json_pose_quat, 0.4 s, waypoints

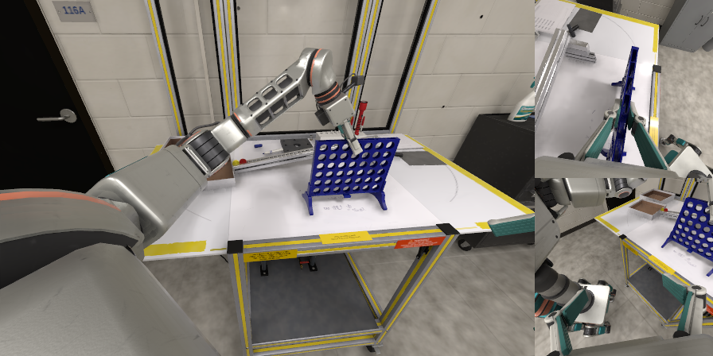R 436 -83 1157, -13 74 -66, 97 24 8, 144. L 739 225 1133, 40 -41 -82, -71 -71 0, 14. Camera 114 56 1410, 65 53 -55, 63 -78 0
{"right": {"position": [0.436, -0.083, 1.157], "rotation": [0.300, -0.550, -0.728, -0.279], "gripper": 0.144}, "left": {"position": [0.739, 0.225, 1.133], "rotation": [0.116, 0.881, -0.365, 0.277], "gripper": 0.014}}

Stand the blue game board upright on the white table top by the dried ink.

{"right": {"position": [0.435, -0.083, 1.157]}, "left": {"position": [0.633, 0.337, 1.150], "rotation": [0.114, 0.881, -0.365, 0.279], "gripper": 0.000}}
